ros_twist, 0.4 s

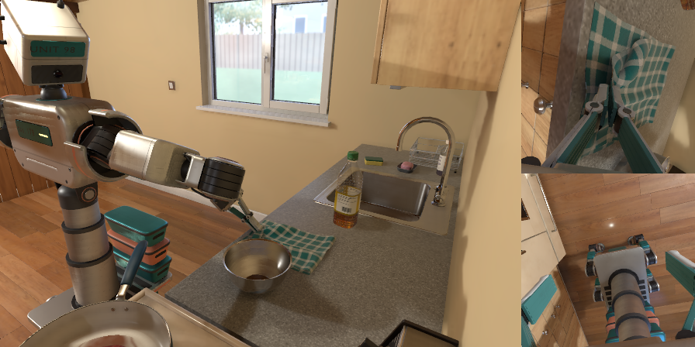R 418 18 1143, 0 0 -100, 0 -100 0, 144. L -246 586 937, -18 71 -69, 0 70 72, 2. Camera 565 1110 1499, -79 -50 -35, -54 84 1

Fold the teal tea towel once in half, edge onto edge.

right_twist: {linear: {x: 0.000, y: 0.000, z: 0.000}, angular: {x: 0.00, y: 0.00, z: 0.00}}
right_gripper: {position: 0.144}
left_twist: {linear: {x: -0.001, y: -0.027, z: 0.004}, angular: {x: 0.00, y: 0.00, z: 0.00}}
left_gripper: {position: 0.013}
